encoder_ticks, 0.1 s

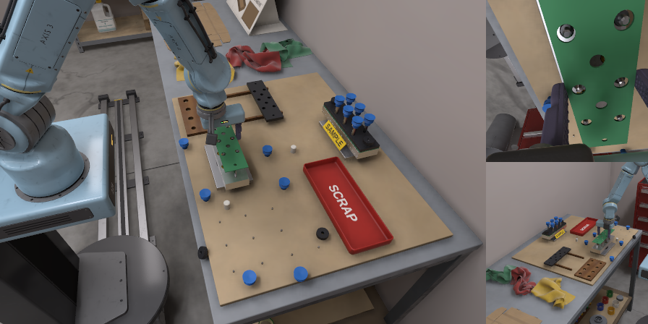R joints 22 36 26 128 -45 29 -61, 456 -4 118, 0 0 -100, 100 0 0, 57. Torso joints 530. Base. Camera 368 -617 683, 18 66 -73, 96 -27 -2
2293,2453,2349,3500,1531,2373,1349,57,530,0,0,2048

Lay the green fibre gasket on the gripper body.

2291,2453,2346,3501,1530,2371,1351,48,530,0,0,2048
